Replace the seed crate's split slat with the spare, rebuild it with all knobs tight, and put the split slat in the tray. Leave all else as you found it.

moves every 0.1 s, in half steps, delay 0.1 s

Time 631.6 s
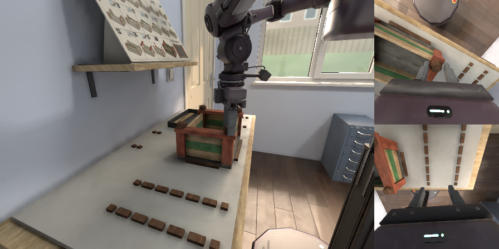C520 R559535462500600500529500596060e615442504 L529549365500600500500500400038e532459295

L506498501499474502500
L504498500499450502500e494490504
L503498499500424500500e494490504
L501498498500406500500e499500502
L503500499500398500500e501506503
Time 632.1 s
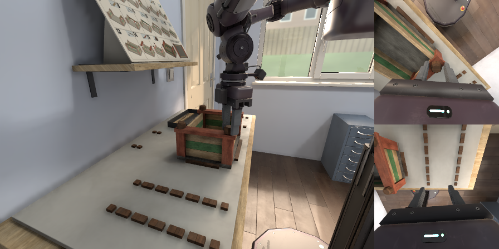C520 R559535462500600500529500596060e615442504 L530549365500600500537500407038e531458295

L502500501500396500500e498504504
L502500501500398500500e493496506
L503498499500398500500e495496506
L503498499500398500500e498502504
L504500500500398500500e500506504
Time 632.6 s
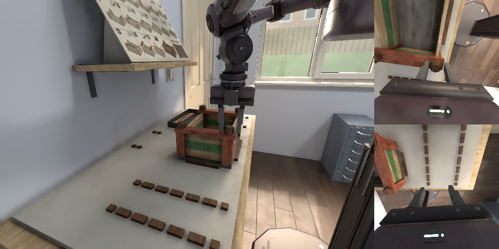C520 R559535462500600500529500596060e615442504 L530549366500600500598500479038e531458295

L502500501500396500500e497506505
L502498501500398500500e494494508
L503498499500398500500e495494506
L502498501500398500500e498500504
L503500499500396500500e501508503
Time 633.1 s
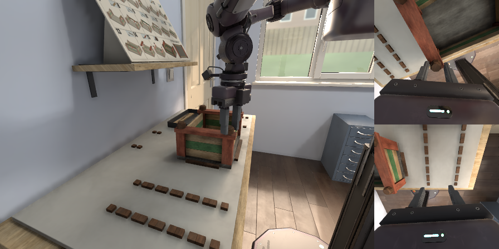C520 R559535462500600500529500596060e615442504 L529549366500600500572500569038e531457296

L503498499500404500500e501506503
L503500499500424500500
L503500499500446500500
L503498499500474500500e502512501
hold
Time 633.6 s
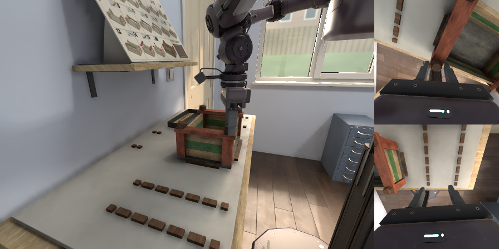C520 R559535462500600500529500596060e615442504 L529549366501600500502500600038e531459295

hold
hold
L503500499500500500462
hold
hold
hold
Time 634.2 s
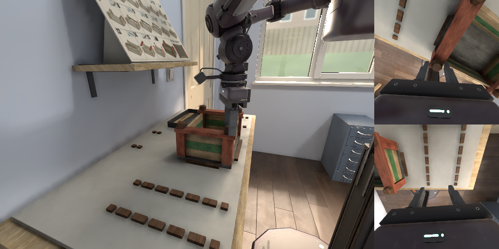C520 R559535462500600500529500596060e615443504 L529549366501600500499500600032e532460295

hold
hold
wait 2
L502498501500506500500
L502500501500526500500
L502500501500550500500
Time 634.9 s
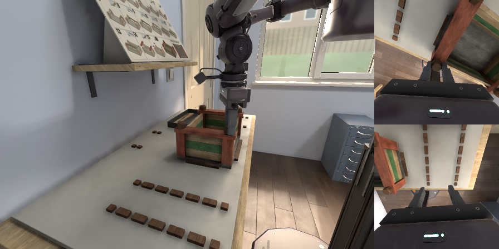C520 R559535462500600500529500596060e615443504 L529549366501600500504500600026e532460295

L502502501500572500500
L502502501500586500500
L502500501500592500500
L504500502500594500500
L503500503500594500500
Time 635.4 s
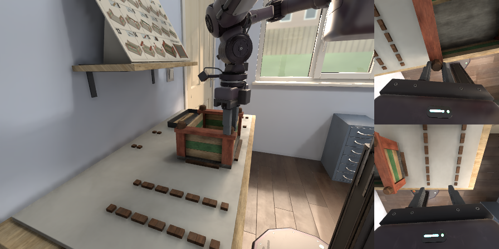C520 R559535462500600500529500596060e615443504 L529549365501600499570500571026e532460295

L503500503500594500500
L505500504502594501500
L505500504502594501500
L505500504500594500500
L505500504500594500500
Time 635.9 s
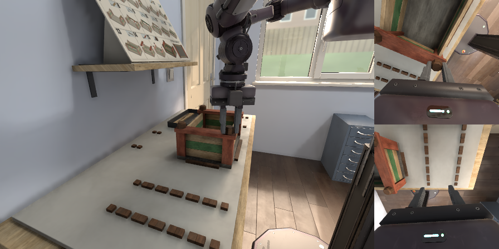C520 R559535462500600500529500596060e615443504 L529549365500600499599500490026e531459295

L505500503502594501500
L505500503500594500500
L506500501500594500500
L506500501500594500500
L506500501500592500500
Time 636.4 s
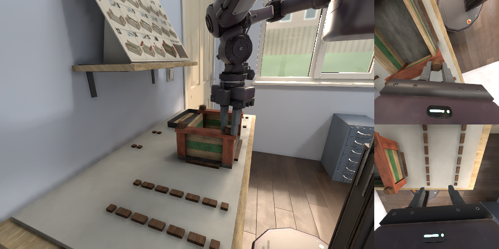C520 R559535462500600500529500596060e615443504 L529549365499600500554500416026e531458295

L506500501500578500500
L507500499500562500500
L507500499500538500500
hold
hold
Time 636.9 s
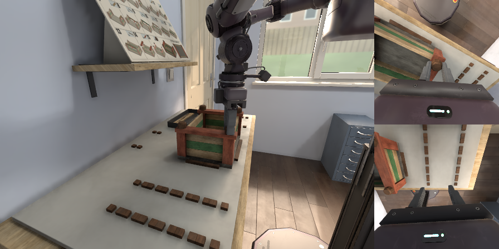C520 R559535462500600500529500596060e615443504 L529549365499600500501500400026e531458296

L503498499500500500515
L503498499500500500512
hold
hold
hold
hold
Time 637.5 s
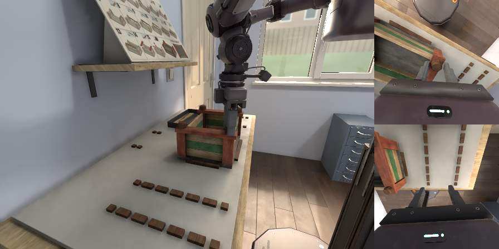C520 R559535462500600500529500596060e615443504 L529549365499600500501500400041e531458295

hold
L504498500
L508498497499498497500
L508498497499482497500
L504500500500460500500
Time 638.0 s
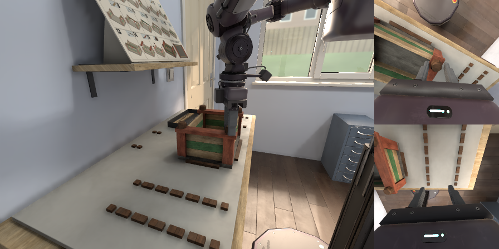C520 R559535462500600500529500596060e615443504 L530549365500600500501500400038e531458295

L504500502500434500500
L502498501500412500500
L502498501499400502500
L503498499499398502500
L503498499500398500500e496492505
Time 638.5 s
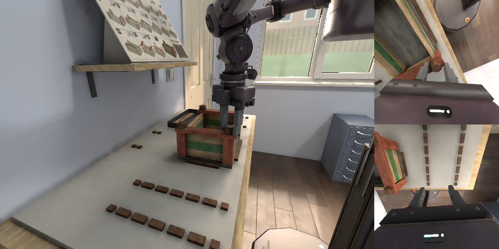C520 R559535462500600500529500596060e615443504 L530549365500600500563500423038e532459295

L503498499500396500500e494486504
L503498499500396500500e497496503
L503500499500398500500e499506502
L502500501500398500500e501508503
L503498499500396500500e501506503
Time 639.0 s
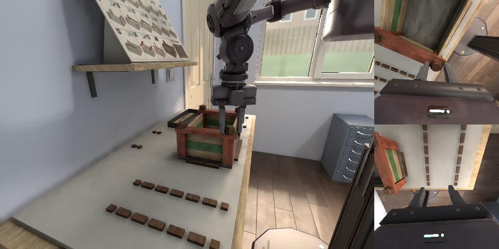C520 R559535462500600500529500596060e615443504 L530549366500600500600500510038e531459295

L503498499500398500500e496496505
L503498499500398500500e493492506
L502498501500398500500e496498505
L502500501500398500500
L502500501500414500500
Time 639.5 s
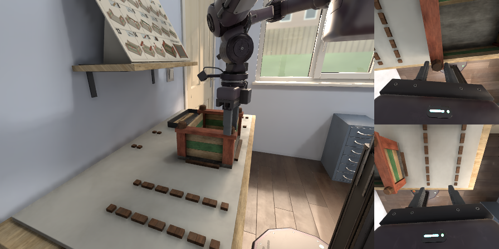C520 R559535462500600500529500596060e615443504 L529549366500600500547500588038e531458295

L503498499500438500500e504518500
L503498499500464500500e507520499
Le504512502
hold
hold
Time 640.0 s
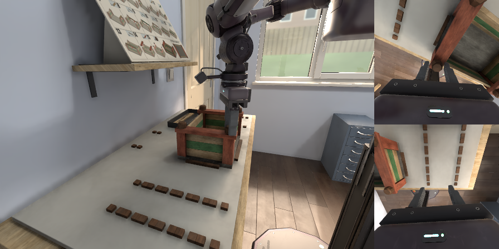C520 R559535462500600500529500596060e615442504 L529549366500600500499500600038e533461295

L503498499500500500462
hold
hold
hold
hold
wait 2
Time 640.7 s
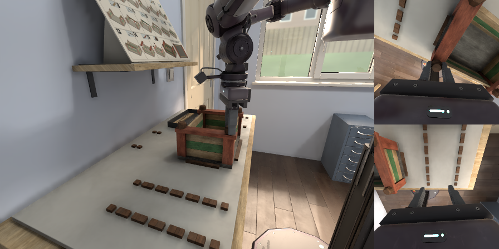C520 R559535462500600500529500596060e615443504 L529549366500600501499499600026e533461294

hold
hold
L503500499500522500500
L503500499500548500500
L503500499500572500500e490484508
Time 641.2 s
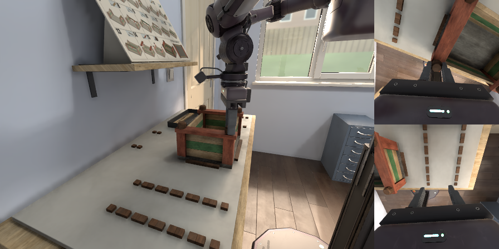C520 R559535462500600500529500596060e615443504 L529549366500600500511500599026e533461294

L503500499500592500500e490480508
L503500499500602500500e493490506
L503500499500602500500e496494505
L504500500500602500500e496496505
L504500500500604500500e496494505
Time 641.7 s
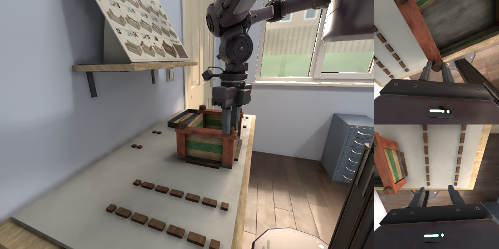C520 R559535462500600500529500596060e615443504 L529549366500600500584500554026e531458295

L504500502500604500500
L504500502500602500500
L504500502500602500500
L505500503500604500500
L505500503500604500500
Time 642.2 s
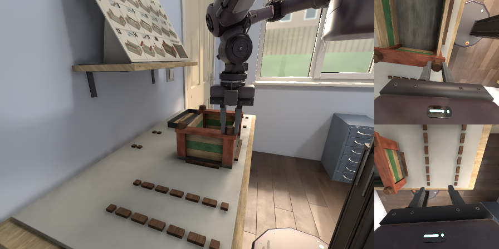C520 R559535462500600500529500596060e615442504 L530549365500600500592500460026e531457296

L506498501500604500500e493490506
L506498501500602500500e493488506
L506498501500600500500e496492505
L506498501500582500500e496496505
L507500499500558500500e496498505
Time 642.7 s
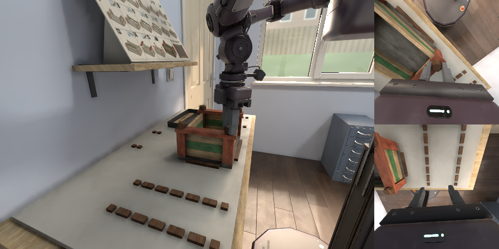C520 R559535462500600500529500596060e615442504 L529549365500600500521500402026e530455296

L507500499500532500500
hold
hold
L503498499
hold
hold
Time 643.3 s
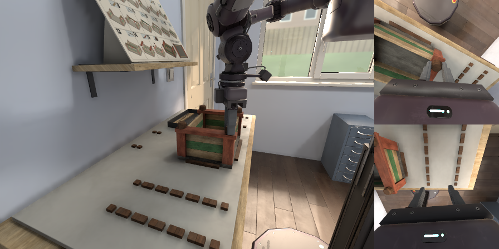C520 R559535462500600500529500596060e615443504 L529549365500600499500499400026e530454297

hold
L503498499500500500500
hold
hold
hold
L503498499500500500515
L503498499500500500512
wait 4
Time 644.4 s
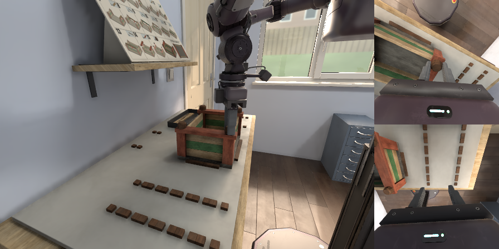C520 R559535462500600500529500596060e615443504 L529549365500600499500499400036e530454297

hold
hold
L504500500
L504500500500486500500
L504500500500464500500
L503498499500438500500
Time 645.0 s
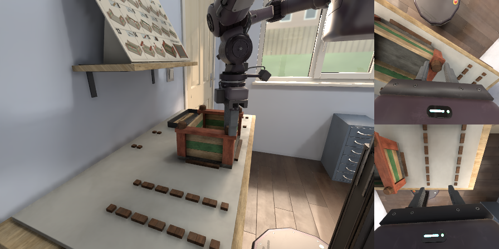C520 R559535462500600500529500596060e615443504 L530549365500600499509499400038e530454297

L503498499500414500500
L503500499500402500500
L502500501500398500500
L503498499500398500500e499502502
L502498501500398500500e499500502
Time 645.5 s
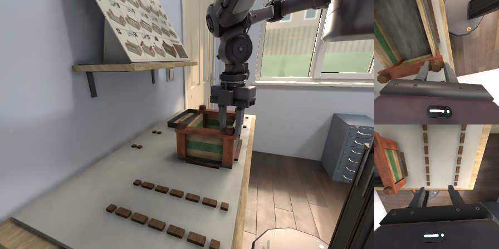C520 R559535462500600500529500596060e615443504 L530549365501600500581499441038e531457296

L502500501500398500500e499506502
L503500499500396500500e501508503
L503498499500396500500e502508501
L502498501499398502500e499506502
L503500499500398500500e500508504
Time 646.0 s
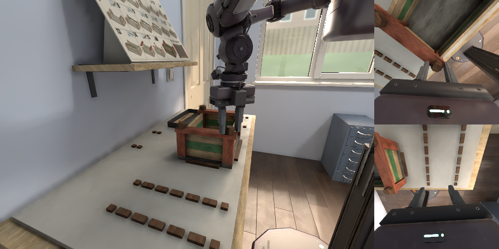C520 R559535462500600500529500596060e615443504 L529549366500600500594500535038e531458295

L504498500500398500500e499506502
L504498500500398500500
L502498501500398500500
L503500499500410500500
L503500499500432500500
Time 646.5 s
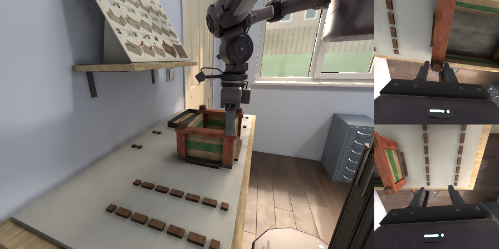C520 R559535462500600500529500596060e615443504 L529549366500600500525500597038e532460295

L503498499500458500500
hold
hold
L502500501500500500462
hold
hold
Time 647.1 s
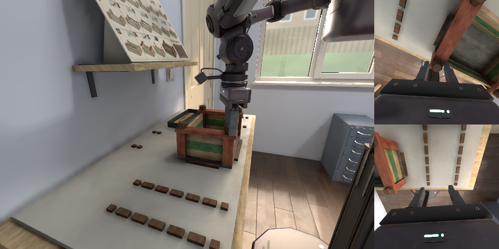C520 R559535462500600500529500596060e615443504 L529550366500600500499500600038e532460295

L503498499
hold
hold
hold
L503498499500504500500
L503498499500522500500
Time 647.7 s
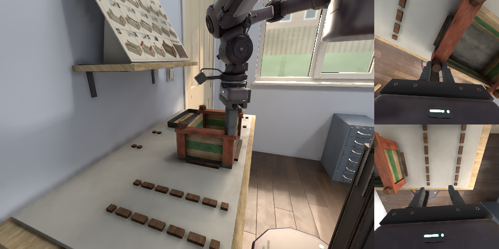C520 R559535462500600500529500596060e615443504 L529550366500600500499500600026e532461295

L503498499500546500500
L503498499500572500500
L503498499500592500500e496490505
L503498499500600500500e491482505
L503498499500602500500e493486506
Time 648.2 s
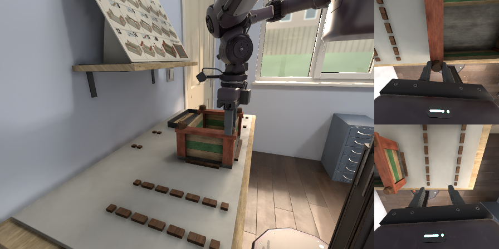C520 R559535462500600500529500596060e615442504 L529550366500600500557500582026e532459295

L503498499500602500500e496492505
L503498499500602500500e496494505
L503498499500604500500e494494504
L504498500500604500500
L504496500500602500500
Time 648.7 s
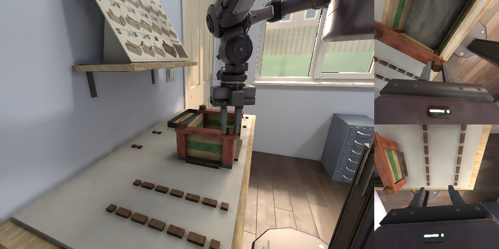C520 R559535462500600500529500596060e615443504 L530550366500600500600500498026e531457296

L504496500500602500500
L504496500500602500500
L504496500500604500500e495490506
L504496500500604500500e493488506
L504496500500600500500e496492505
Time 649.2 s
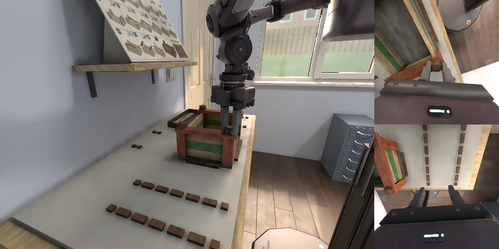C520 R559535462500600500529500596060e615443504 L530550365500600500554500416026e530455296

L505496498500582500500e497496503
L505496498500558500500e497494503
L505496498500530500500
hold
hold
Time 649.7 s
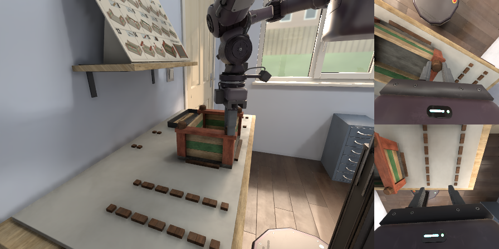C520 R559535462500600500529500596060e615442504 L529550365500600500501500400026e529454297

L505496498501500498500
hold
hold
L503498499500500500500
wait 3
L503498499500500500500
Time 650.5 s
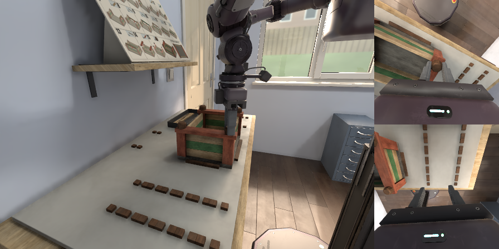C520 R559535462500600500529500596060e615443504 L529550365500600500500500400026e529454297

hold
hold
hold
L503498499500500500515
L503498499500500500512
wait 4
L504498500500498500500
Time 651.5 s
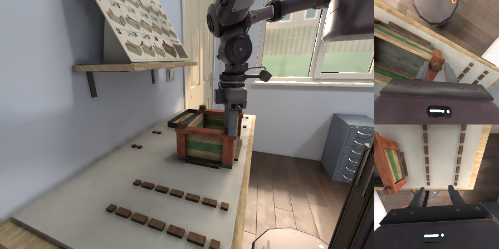C520 R559535462500600500529500596060e615443504 L529550365500600500500500400038e529454297

L504498500500484500500
L503498499500464500500
L502500501500438500500
L502500501500414500500
L503498499500402500500
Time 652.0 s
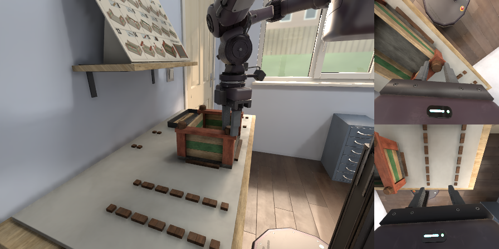C520 R559535462500600500529500596060e615443504 L530550365500600500536500407038e530454297

L503498499500398500500e500502500
L503498499500398500500
L502498501500398500500
L503500499500398500500
L503500499500398500500
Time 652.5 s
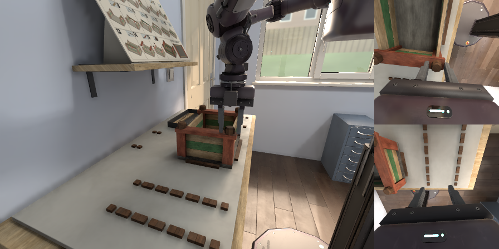C520 R559535462500600500529500596060e615443504 L530550366501600500597499477038e531456296

L502498501500398500500
L502498501500398500500e497502505
L503498499500396500500
L503498499500398500500
L503500497498398499500
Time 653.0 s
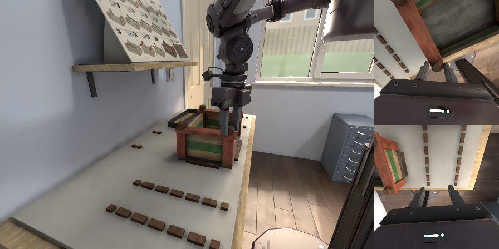C520 R559535462500600500529500596060e615443504 L529550366500600501573500568038e531458295

L503498499500398500500
L502498501500412500500
L502498501500432500500
L503500499500458500500
hold
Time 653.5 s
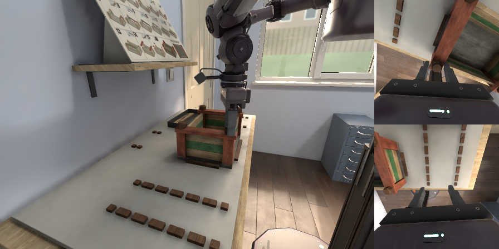C520 R559535462500600500529500596060e615443504 L529550366500600500503500600038e532460295

L502498501
L502498501500500500462
hold
hold
hold
hold
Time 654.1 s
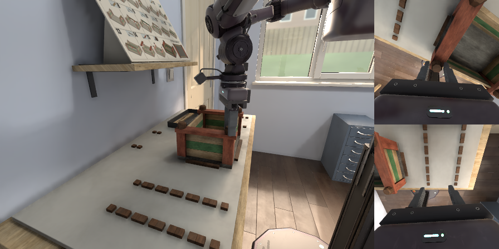C520 R559535462500600500529500596060e615443504 L529550366500600500499500600028e532460295

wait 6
L503498497
hold
hold
L503498497500522500500
L503500497500546500500
L503498497500572500500
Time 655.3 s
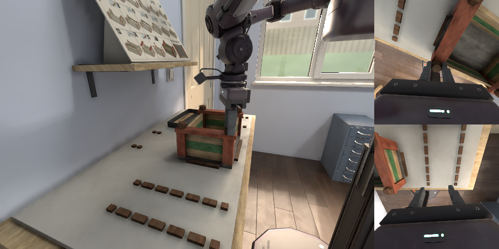C520 R559535462500600500529500596060e615443504 L529550366500600500506500600026e532460295

L503498497500594500500
L503500497500602500500e494492504
L505500498500604500500e494490504
L503498497500604500500e496492505
L503498497500604500500e497494503
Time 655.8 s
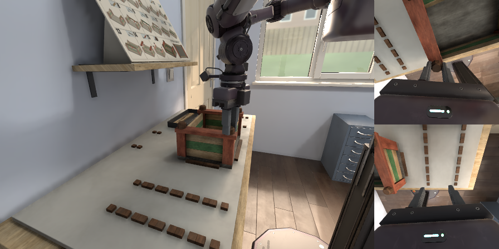C520 R559535462500600500529500596060e615443504 L529550366500600500578500562026e531459295

L505498498500604500500e497494503
L505498498500604500500e496494505
L505498498500604500500e496494505
L505498498500606500500e495494502
L505498498500604500500
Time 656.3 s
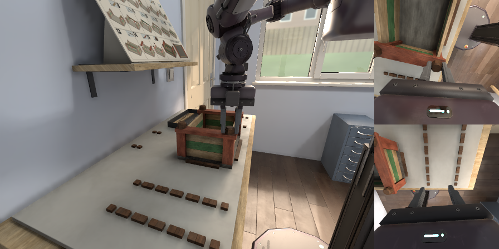C520 R559535462500600500529500596060e615442504 L530550366500600500595500470026e531457296

L505498498500604500500
R503498499 L503498497500604500500
L503498497500600500500
L503498497500582500500
L503498497500560500500
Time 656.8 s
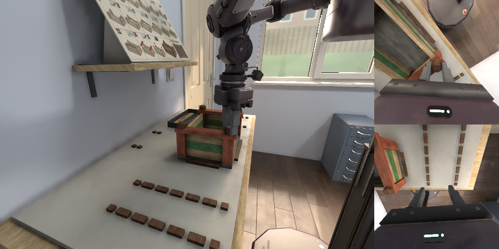C520 R559535462500600500529500596060e615443504 L530550365500600500529500404026e530456296

L503498497500532500500e495492506
hold
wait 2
L503498497500500500515
L503498497500500500512
hold
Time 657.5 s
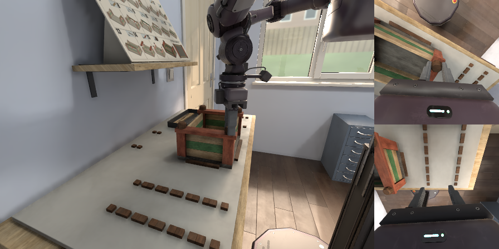C520 R559535462500600500529500596060e615443504 L530550365500600500501500400026e530455296

hold
hold
hold
hold
hold
